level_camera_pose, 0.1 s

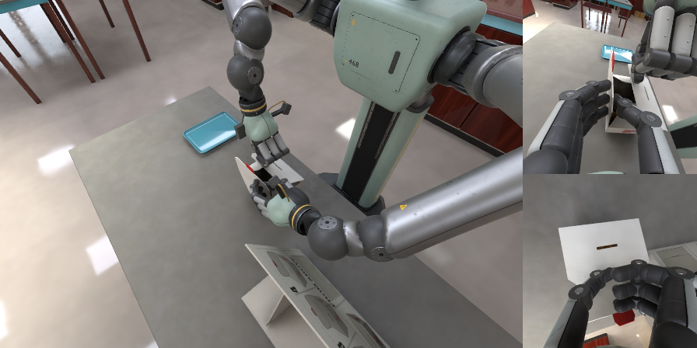R -9 523 451, 15 97 -21, 59 -26 -77, 0, tips 0 0 145, 23 11 108, 0 11 108, -23 11 108. L -15 534 372, -50 42 75, 79 -14 60, 0, tips 0 8 145, 23 -6 146, 0 -7 147, -23 -7 147. Base. Camera 1531, -3 79 62, 100 4 0
R498631363515597479559474423000t500500500i500500500m500500500r500500500 L496633343450542575579486560000t500500500i500500500m500500500r500500500 B500500500

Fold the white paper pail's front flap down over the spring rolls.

R498626363516597480559474423000t500501500 L496634343t500492497i500505498m500504498r500505498
